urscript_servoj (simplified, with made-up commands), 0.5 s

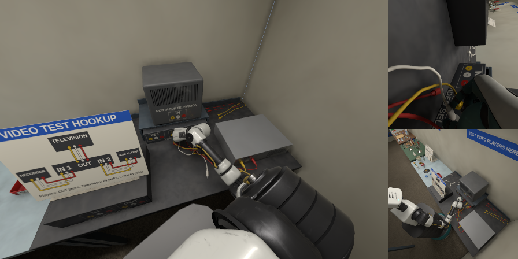R joints 7 23 102 44 -56 -81, 536 -308 42, 63 -26 -73, 38 93 0, 9, tips 15 30 124, 15 64 125, 6 44 73, -10 41 66, -21 39 59. Torso joints 366. Base. Head -38 45. Camera 67 -54 668, 53 -43 -73, -62 -79 1
servoj([0.1151, 0.4099, 1.7864, 0.7763, -0.9707, -1.4165])
rq_move(231)
set_thumb([0.015, 0.030, 0.124])
set_index([0.015, 0.064, 0.125])
set_middle([0.006, 0.044, 0.073])
set_ring([-0.010, 0.041, 0.066])
set_little([-0.021, 0.039, 0.059])
set_torso([0.366])
set_base([0.000, 0.000, 0.0000])
set_head([-0.6668, 0.7897])

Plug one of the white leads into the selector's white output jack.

servoj([0.1132, 0.4045, 1.7951, 0.7678, -0.9763, -1.4107])
rq_move(230)
set_thumb([0.015, 0.029, 0.125])
set_index([0.015, 0.063, 0.126])
set_middle([0.006, 0.043, 0.074])
set_base([0.000, 0.000, 0.0003])
